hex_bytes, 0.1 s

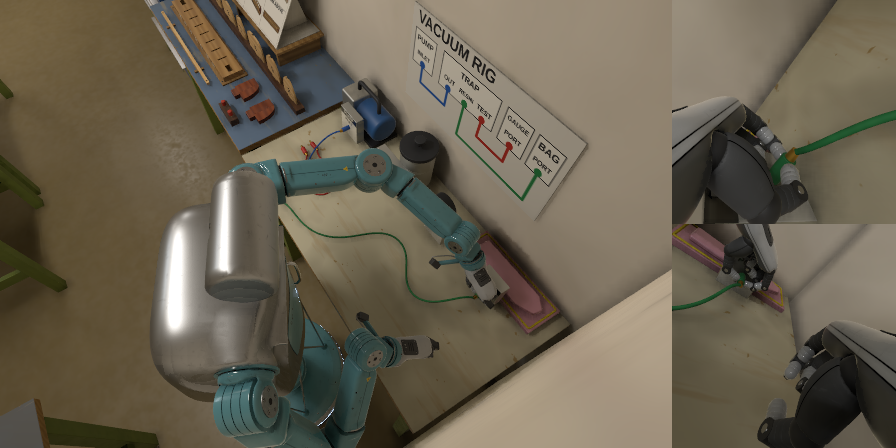R 130 1085 242, 12 99 2, 99 -12 11, 14, tips 17 26 106, 17 68 108, 6 43 74. L 326 1144 412, 16 98 10, -52 0 85, 2, tips 20 -35 105, 18 -59 108, 7 -45 63. Base. Camera 1179, -5 87 49, 100 6 0

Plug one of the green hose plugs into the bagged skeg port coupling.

800800800800800800DB08008008008008008008008008007EF805801800800800FF5800800800800800800800800800800800800
